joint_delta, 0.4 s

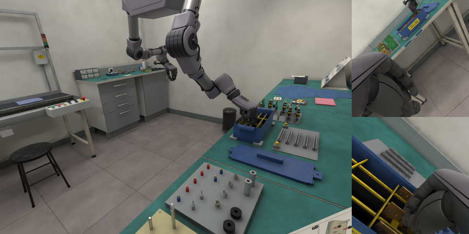R joints -39 4 91 -47 -60 114, 123 -408 81, -1 -9 -100, 11 -99 9, 0, tips 15 42 123, 21 52 125, 5 51 124, -12 42 56, -28 40 51. L joints 8 26 86 68 -96 -95, 408 324 196, 5 -9 -99, 10 99 -9, 8, tips 15 -35 124, 21 -58 125, 5 -58 125, -11 -40 66, -27 -38 59. Torso joints 707. Base. Camera -670 -659 427, 69 62 -36, 65 -76 -6

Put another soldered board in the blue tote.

R502500493498504504501t501509497i500495498m500496498r500500500l500500500 L500500500500500500501t500500500i500500500m500500500r500500500l499500500 B500500500
